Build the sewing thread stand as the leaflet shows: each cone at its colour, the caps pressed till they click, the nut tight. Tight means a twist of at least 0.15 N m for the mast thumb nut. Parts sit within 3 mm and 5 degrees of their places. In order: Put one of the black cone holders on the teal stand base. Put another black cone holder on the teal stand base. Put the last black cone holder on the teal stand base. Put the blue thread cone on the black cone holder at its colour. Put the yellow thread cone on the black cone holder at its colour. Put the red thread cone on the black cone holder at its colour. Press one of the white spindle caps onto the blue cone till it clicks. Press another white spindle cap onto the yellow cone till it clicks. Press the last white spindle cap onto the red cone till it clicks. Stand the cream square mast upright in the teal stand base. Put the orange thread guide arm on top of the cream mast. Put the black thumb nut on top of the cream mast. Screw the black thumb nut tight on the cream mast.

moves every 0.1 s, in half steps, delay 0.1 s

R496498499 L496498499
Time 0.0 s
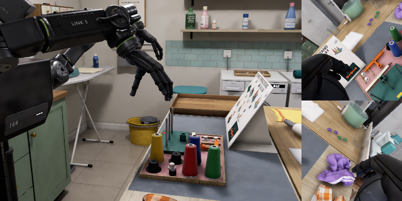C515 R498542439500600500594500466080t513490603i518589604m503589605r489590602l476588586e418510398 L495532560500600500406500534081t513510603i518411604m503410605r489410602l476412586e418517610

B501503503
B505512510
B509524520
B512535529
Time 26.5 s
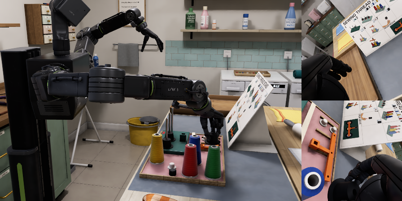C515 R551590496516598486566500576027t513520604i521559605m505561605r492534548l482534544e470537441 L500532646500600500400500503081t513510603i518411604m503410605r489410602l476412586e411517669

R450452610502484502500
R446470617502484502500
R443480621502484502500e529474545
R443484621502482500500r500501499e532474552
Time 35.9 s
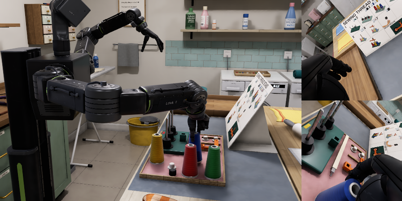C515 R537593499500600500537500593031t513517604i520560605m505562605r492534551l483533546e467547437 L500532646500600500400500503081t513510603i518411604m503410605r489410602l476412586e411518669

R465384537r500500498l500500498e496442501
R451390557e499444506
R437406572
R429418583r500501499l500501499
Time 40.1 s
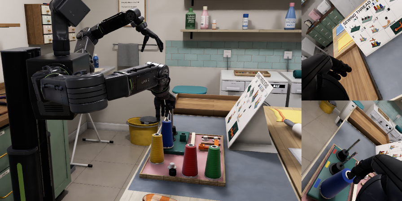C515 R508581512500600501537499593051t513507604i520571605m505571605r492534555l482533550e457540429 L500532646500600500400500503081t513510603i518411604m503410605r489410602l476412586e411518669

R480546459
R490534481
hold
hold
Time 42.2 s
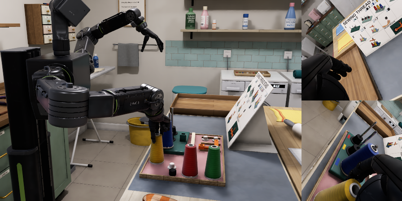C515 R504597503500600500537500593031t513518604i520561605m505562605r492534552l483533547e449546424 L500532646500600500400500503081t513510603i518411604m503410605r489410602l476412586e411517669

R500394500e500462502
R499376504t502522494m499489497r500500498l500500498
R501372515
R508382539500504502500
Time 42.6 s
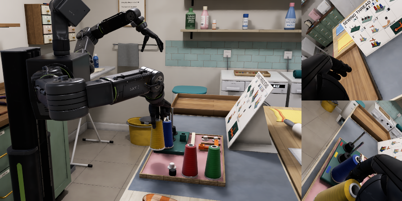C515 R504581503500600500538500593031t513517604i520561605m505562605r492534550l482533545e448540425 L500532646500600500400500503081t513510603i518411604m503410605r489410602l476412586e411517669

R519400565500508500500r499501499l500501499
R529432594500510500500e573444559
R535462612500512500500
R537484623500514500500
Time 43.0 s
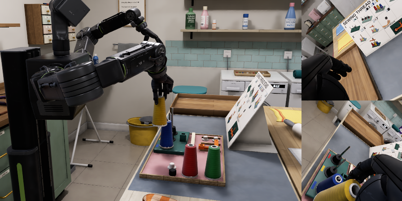C515 R507563512500600500541500591031t513518604i520561605m504562605r491534548l482534543e457532431 L500532646500600500400500503081t513510603i518411604m503410605r489410602l476412586e411517669

R538494627502516498500t501522494m501489497r500501499l500501499
R535498622502514498500
R531500611502514498500e560472591
R523502583
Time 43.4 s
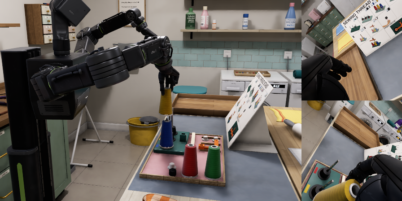C515 R514561534499600499548501588031t513518604i520561605m505562605r491535547l482535543e472525446 L500532646500600500400500503081t513510603i518411604m503410605r489410602l476412586e411517669

R517500555500508498500
R509500526
hold
R498500500502500498500
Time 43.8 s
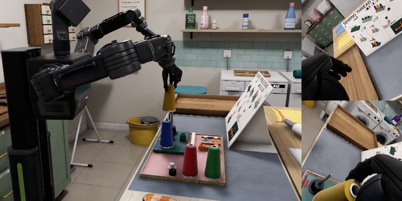C515 R518561546499600499553501585031t513518604i520561605m505562605r491535547l482535542e477522457 L500532646500600500400500503081t513510603i518411604m503410605r489410602l476412586e411517669

hold
hold
R498516498500500498500
R499536496501500496500
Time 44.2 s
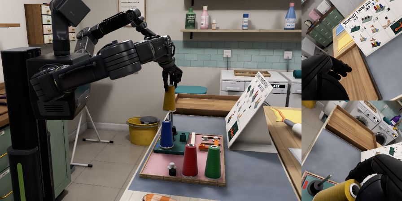C515 R518561546499600500553500585031t513518604i520561605m505562605r491535547l482535542e477522457 L500532646500600500400500503081t513510603i518411604m503410605r489410602l476412586e411517669

R497556495
R497570497
R497586497500500498500e509534496
R496596499e511538498
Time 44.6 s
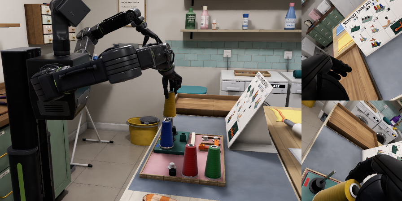C515 R518570546501600500553499585031t513518604i520561605m505562605r491535547l482535542e478526456 L500532646500600500400500503081t513510603i518411604m503410605r489410602l476412586e411517669

R497596497e512540503
R497586497e511538504
R497566497
R497548497t500516496i499491498m500491497r500501500
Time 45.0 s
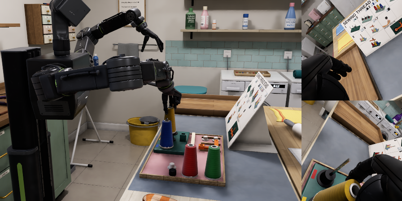C515 R518586546502600500553499585031t513518604i520561605m505562605r491535547l482535542e480533456 L500532646500600500400500503081t513510603i518411604m503410605r489410602l476412586e411517669

R497528497t500506499i500497499m500497499
R498514498t500499500i500501500m500501500r500499500
Rt500499500i500502500m500501500r500499500
Rt500498500i499502500m500502500
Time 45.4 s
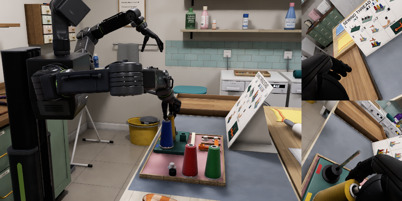C515 R518593546502600500553499585033t513516604i521562605m505563605r492536547l482535542e481536456 L500532646500600500400500503081t513510603i518411604m503410605r489410602l476412586e411517669

Rt500498500i499502500m500502500
Rt500494500i500505500m500505500r500500501l500500501
Rt500493500i500507500m500507500r500499503l500499503
Rm500505500l500498505
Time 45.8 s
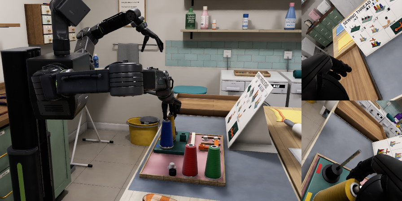C515 R518593546502600500553499585040t513513604i520565605m505566605r492535547l482535543e481536456 L500532646500600500400500503081t513510603i518411604m503410605r489410602l476412586e411517669

Rm500502500r500499505l500499503
R497494497t500499500r500500504
R497474495r500500503l501500501
R501452488r500500502
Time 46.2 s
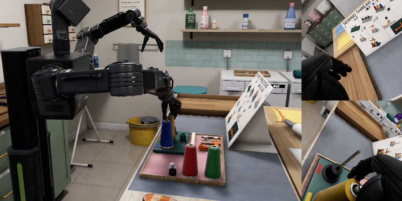C515 R518593546502600500553499585050t513508604i520571605m505571605r492534553l481533547e481536456 L500532646500600500400500503081t513510603i518411604m503410605r489410602l476412586e411517669

R505434460r500500502l500500501
R512430427l500500501
R517452395l500500501e449492432
R521480376l500500501e442508426
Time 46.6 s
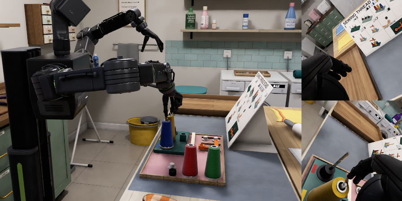C515 R519584540502600500553499585050t513508604i520571605m505571605r492534555l482533548e477533451 L500532646500600500400500503081t513510603i518411604m503410605r489410602l476412586e411517669

R523506366500500502500l500500501e440526426
R526520362m500501500e439530432
R525524364
R525526364l501500501
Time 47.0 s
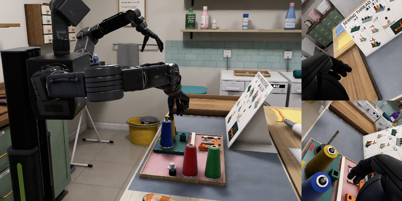C515 R523582518501600501553499585050t513508604i520571605m505571605r492534555l482533549e467536438 L500532646500600500400500503081t513510603i518411604m503410605r489410602l476412586e411517669

R525524364
R525524364t500499500i500501500
R521522376
R517518391e473512482
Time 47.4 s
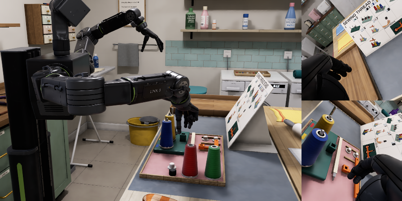C515 R528587495501600501553499585051t513508604i520571605m505572605r492534555l482533550e457541430 L500532646500600500400500503081t513510603i518411604m503410605r489410602l476412586e411518669

R511514421
R507508448
hold
hold
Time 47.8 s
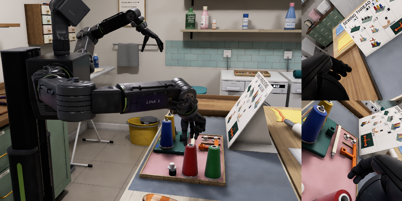C515 R531590479501600501553499585052t513507604i520571605m505572605r492534555l482533550e453543427 L500532646500600500400500503081t513510603i518411604m503410605r489410602l476412586e411517669

R498498498
hold
hold
R498514500500500502500
R498530500
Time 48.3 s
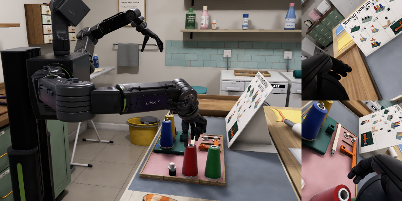C515 R531590478501600500553499585052t513507604i520571605m505572605r492534555l482533550e453543427 L500532646500600500400500503081t513510603i518411604m503410605r489410602l476412586e411517669

R498540500
R498538500500500502500t500503500i500497500m500497500
R498526500t500509500i500491500m500491500
R498514500t500512500i500488500m500488500
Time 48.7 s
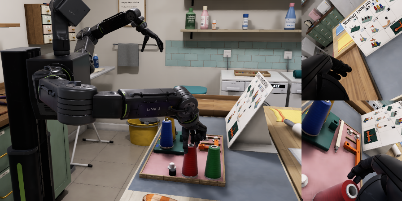C515 R531596478500600500553500585049t513508604i520570605m505570605r492534555l482533550e453545427 L500532646500600500400500503081t513510603i518411604m503410605r489410602l476412586e411517669

Rt500511500i500489500m500488500
Rt500501500i500501500m500500499
Rt501508498i499499499m500498498r500500498l500500499
Rt501517496i499494498m500494497l500500498
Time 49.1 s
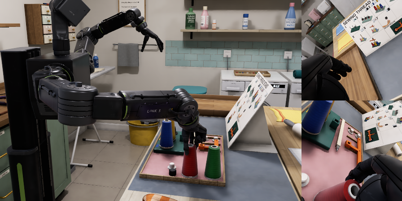C515 R531597478499600500553500585034t513515605i520562605m505563605r492534555l482533550e454546427 L500532646500600500400500503081t513510603i518411604m503410605r489410602l476412586e411517669

R498500500t501519495i499491498m500491497r500500497
Rt501520495i499488498m500488497l500500498
Rm499487497r500500498l500500498
Rt501520495r500500498
R498498502r500500498l501500498
hold
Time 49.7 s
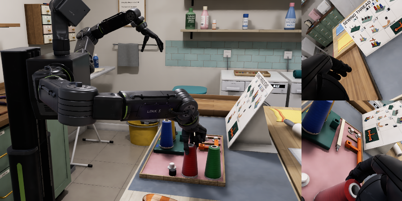C515 R531597478499600500553500585031t513518604i520561605m505561605r492534551l482533547e454546427 L500532646500600500400500503081t513510603i518411604m503410605r489410602l476412586e411517669

Rr500500498l500501498
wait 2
R496476499t501521494r500501499l500501499
R496448501
R495414515
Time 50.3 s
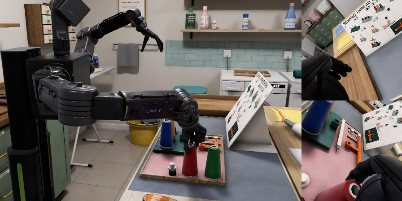C515 R531597479499600500553501585031t513517604i520560605m504561605r492534549l482535544e454546427 L500532646500600500400500503081t513510603i518411604m503410605r489410602l476412586e411517669

R492392535r500501499l500500499e509460508
R490392565e521454517
R488406592e531456525
R486428612e543458536
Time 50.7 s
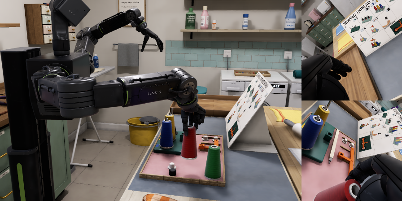C515 R530581484500600500553500585031t513518604i520560605m504561605r492535548l482535543e455540428 L500532646500600500400500503081t513510603i518411604m503410605r489410602l476412586e411517669

R485444624r499501499e550462544
R484456630e553460550
R484460632
R482462631
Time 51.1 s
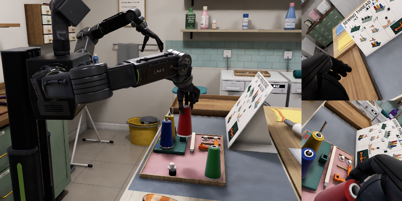C515 R528570504499600499553501585031t513518604i520560605m504561605r491536547l482535543e462533435 L500532646500600500400500503081t513510603i518411604m503410605r489410602l476412586e411517669

R484462632
R483462634e552458579
R481462633e549458584
R482464631e546456592
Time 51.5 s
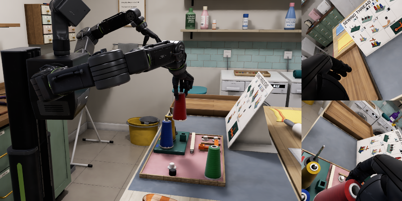C515 R526563527499600499553501585030t513518604i520560605m504561605r491536547l482535543e472526447 L500532646500600500400500503081t513510603i518411604m503410605r489410602l476412586e411517669

R482466631e542462597
R484474630e539466605
R485486626e533476603
R487508596
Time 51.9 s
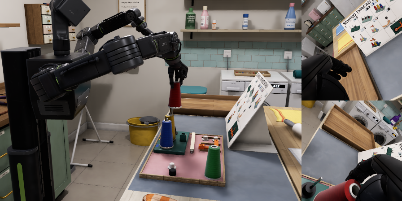C515 R523558551499600499553501585030t513518604i520560605m504561605r491536547l482535543e480519464 L500532646500600500400500503081t513510603i518411604m503410605r489410602l476412586e411517669

R491526561
R494526525
hold
hold
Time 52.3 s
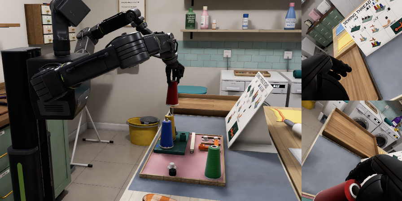C515 R522561565499600499553501585030t513518604i520560605m504561605r491536547l482535543e483518474 L500532646500600500400500503081t513510603i518411604m503410605r489410602l476412586e411517669

hold
hold
hold
hold
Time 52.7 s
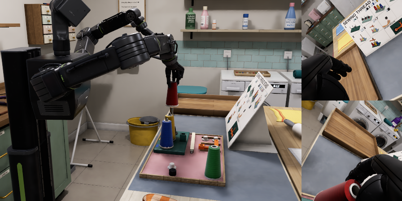C515 R521561565499600500553501585030t513518604i520560605m504561605r491536547l482535543e483518474 L500532646500600500400500503081t513510603i518411604m503410605r489410602l476412586e411517669

R499498496
hold
R499498496
hold
hold
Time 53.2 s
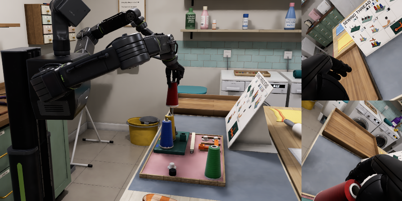C515 R522561564499600500553501585030t513518604i520560605m504561605r491536547l482535543e483518474 L500532646500600500400500503081t513510603i518411604m503410605r489410602l476412586e411517669

R497516495
R497534495500500498500
R497556495t500521494m501488496
R497570495
R497586497e512532501
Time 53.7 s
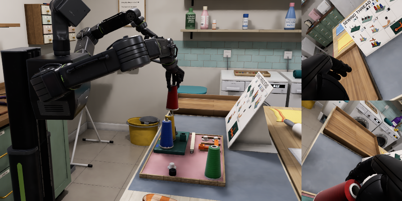C515 R522566564500600500553500585030t512518604i520560605m505561605r491536547l482535543e484520473 L500532646500600500400500503081t513510603i518411604m503410605r489410602l476412586e411517669

R497596497e512532503
R497596497
R497586497
R497568497
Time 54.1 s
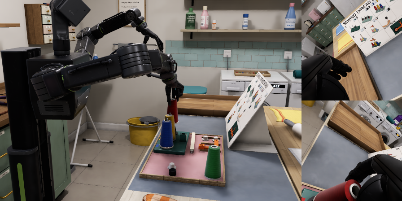C515 R522582564500600500553500585030t511517604i520560605m506562605r491536547l482535543e486526473 L500532646500600500400500503081t513510603i518411604m503410605r489410602l476412586e411517669

R497548497t502516496i499493498m500491497
R497528497t501506499i500498499m500497499
Rt500499500i500501500m500501500
R498502498i500501500m500501500
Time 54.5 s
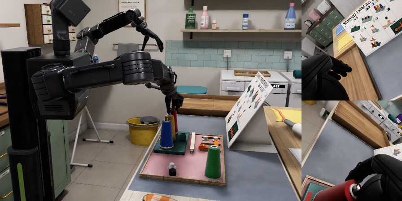C515 R522592564500600500553500585031t512517604i520560605m506562605r491536547l482535543e487531474 L500532646500600500400500503081t513510603i518411604m503410605r489410602l476412586e411517669

R498494498t500498500i500502500m500501500
R498476498t500498500i500502500m500502500
R498456498t500494500i500505500m500505500r500499501l500500501
R498444498t500493500i500508500m500507500
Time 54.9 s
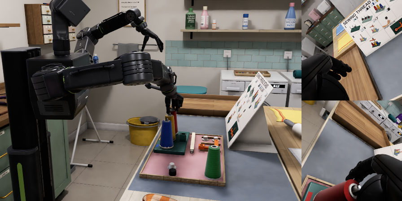C515 R522592564500600500553500585036t511515604i520563605m506564605r491536547l482535543e487531474 L500532646500600500400500503081t513510603i518411604m503410605r489410602l476412586e411517669

R498446498t501494500r500499505l501498504
R498462500t501497500r500499504l500499503
Rm499500500l501499504e497486503
Rr500498503l500499503
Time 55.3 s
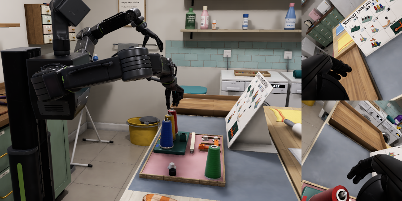C515 R522583564500600500553500585050t512508604i520571605m506571605r491534551l482534546e486527473 L500532646500600500400500503081t513510603i518411604m503410605r489410602l476412586e411517669

Rr500499503l501499503
Rr500500502
hold
Rt500498501i498503501m500496499r500501501
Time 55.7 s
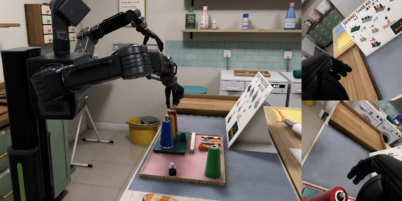C515 R522582564500600500553500585050t512508604i520571605m505570605r491533554l482533549e486526474 L500532646500600500400500503081t513510603i518411604m503410605r489410602l476412586e411517669

Rt500493501i496509501m499484491
Rt501487500i495514500m499469473r500500501
Rt500485498i494513498m500473466
Rt500489498i496508498m501485469
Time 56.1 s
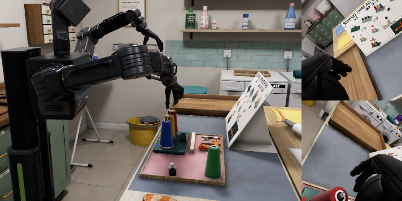C515 R522582564500600500553500585054t513498605i516584606m504544587r492534555l482533550e486526474 L500532646500600500400500503081t513510603i518411604m503410605r489410602l476412586e411517669

Rm501496483
hold
Rm500500498
R501498496500502500500t500504501i500497501
R516498493500508500500i500496501m500500499
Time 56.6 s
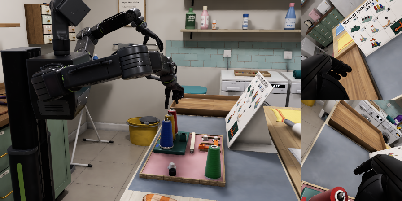C515 R522582564500600500553500585061t512489603i513589604m505536563r492534555l482533550e486526474 L500532646500600500400500503081t513510603i518411604m503410605r489410602l476412586e411517669

R537504488500516498500t500512503i500488503m500500498r500501498l500501499
R565524481500528498500t500506500i500498500m500500499r500500501l500500501
R587548476500538500500t500507500i500495500m500500501r500500501l500500501
R601564471500546500500t500508499i500492499m500500501
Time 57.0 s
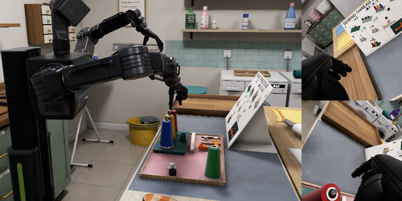C515 R527584562500600500560500580047t513499605i513580606m505537561r492534555l482533549e486527474 L500532646500600500400500503081t513510603i518411604m503410605r489410602l476412586e411517669

R607570470500548498500t500510500i500489500e516540538
R607570470500548498500t500510500i500490500e516538549
R607570470501548496500t500510500i500489500
R607568470501548496500t500508500i500489500
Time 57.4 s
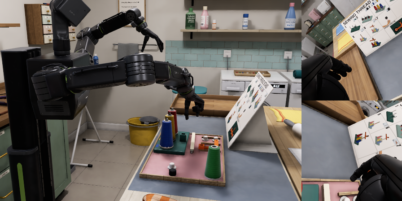C515 R546595558499600500579501561032t513509605i513570606m505536562r492534556l482533550e489534480 L500532646500600500400500503081t513510603i518411604m503410605r489410602l476412586e411517669

R601566471499546496500t500508500i500495500
R583556475498538498500t500499499i500497499
R562542481498528498500t501506499i501490498m500500499r500500499l500500499
R535522489500516498500t500502500i500498500m500501500r500500499
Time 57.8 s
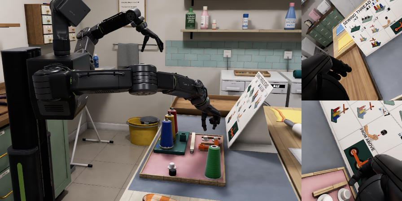C515 R563607553499600500592501538018t513517605i513561605m505536562r492534556l482533550e491544491 L500532646500600500400500503081t513510603i518411604m503410605r489410602l476412586e411517669

Rt500505500i500497500m500501500
Rt501513497i501490497m500500498r500500498l500500498
R498500498t499500500i499502500m500499500r500500501l500500501
Rt500496501r500500501
